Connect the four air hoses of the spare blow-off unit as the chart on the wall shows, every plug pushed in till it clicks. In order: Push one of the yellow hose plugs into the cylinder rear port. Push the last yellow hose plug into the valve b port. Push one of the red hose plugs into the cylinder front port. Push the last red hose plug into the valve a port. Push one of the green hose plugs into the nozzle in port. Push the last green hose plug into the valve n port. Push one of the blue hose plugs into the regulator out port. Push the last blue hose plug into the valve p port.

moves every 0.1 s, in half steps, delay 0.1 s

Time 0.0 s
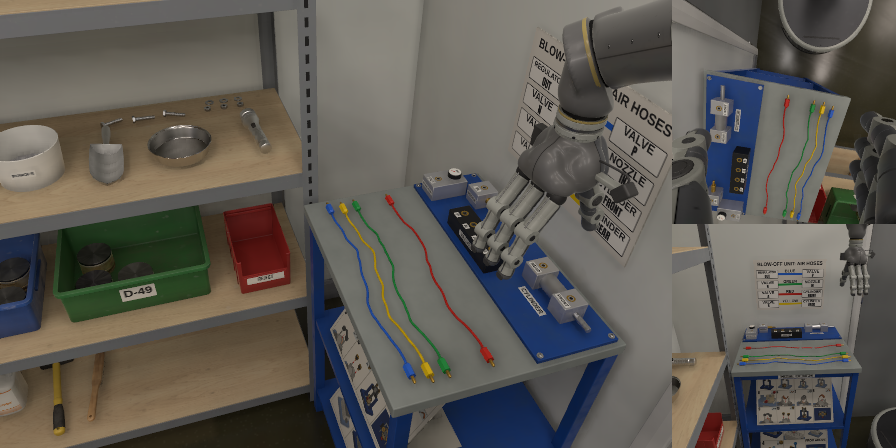C540 R580637410500600500410500457152t500408676i530590678m500590678r470590678e578529319

hold
B500500503
B500500509
B500500519
B500500528
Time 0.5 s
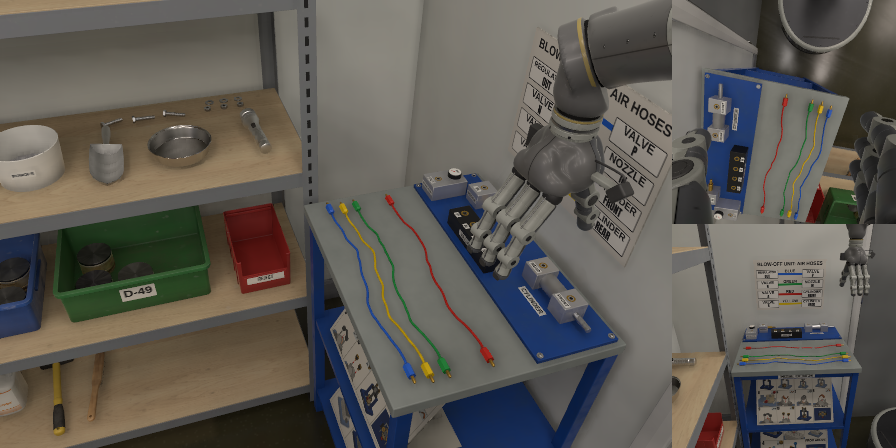C540 R578637410500600500410500456152t500408676i530590678m500590678r470590678e577529319

R498500499 B500500537
R498500499 B500500545
B500500553
R498500499 B500500559
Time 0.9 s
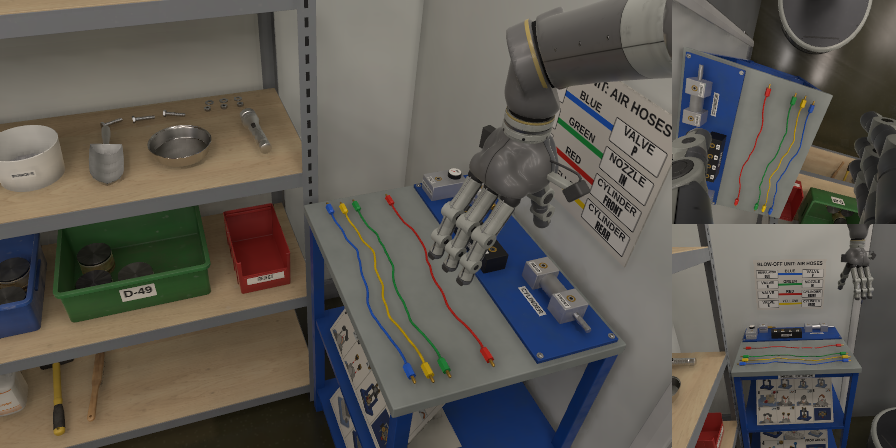C540 R558637408500600500418500443152t500408676i530590678m500590678r470590678e571529318

B500500565
R498500499 B500500570
B500500574
B500500576
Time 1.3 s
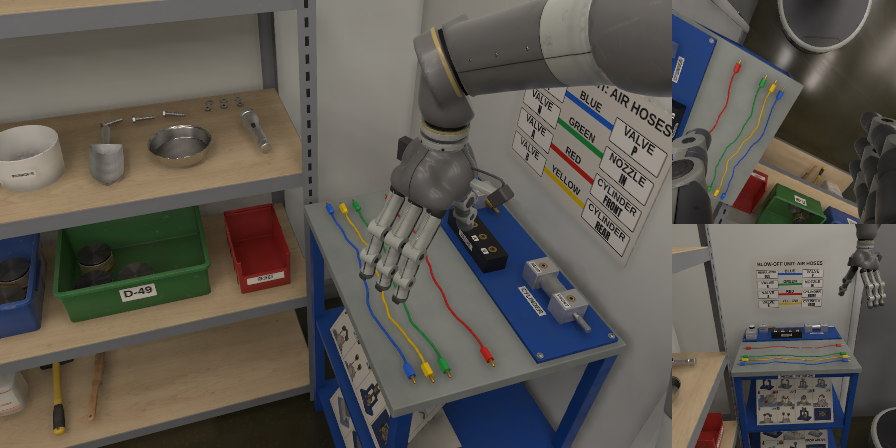C540 R529637401500600500432500427152t500408676i530590678m500590678r470590678e561529316

B500500578
B500500579
B500500579
B500500578
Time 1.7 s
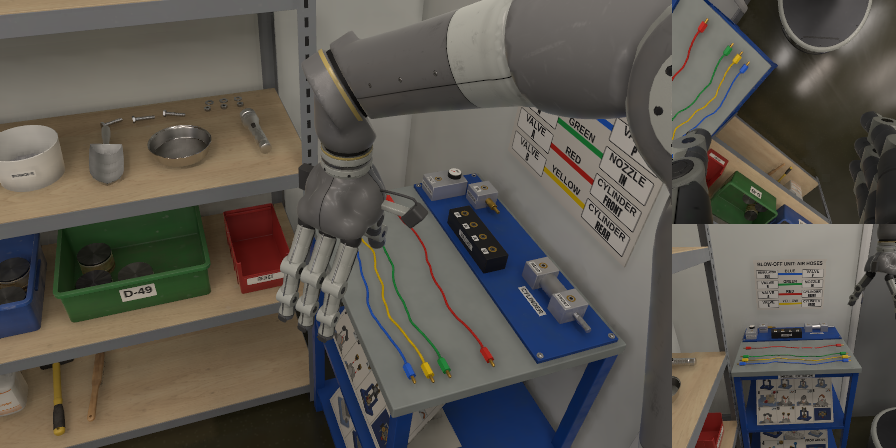C540 R503637387500600500449500414152t500408676i530590678m500590678r470590678e554529312

B500500574
B500500570
B500500565
B500500560
